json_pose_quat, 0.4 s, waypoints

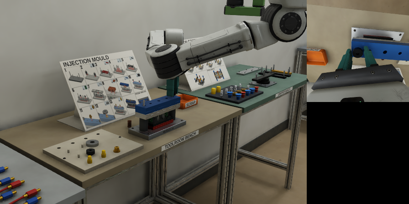R 753 -194 141, 0 0 -100, 4 100 0, 37. Base. Camera 229 1244 570, 37 -88 -30, -92 -40 2
{"arm": {"position": [0.753, -0.194, 0.141], "rotation": [0.001, 0.020, 1.000, 0.000], "gripper": 0.037}, "base": [0.000, 0.000, 0.000]}

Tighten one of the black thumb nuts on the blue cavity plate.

{"arm": {"position": [0.754, -0.195, 0.142], "rotation": [0.001, -0.443, 0.897, 0.000]}}
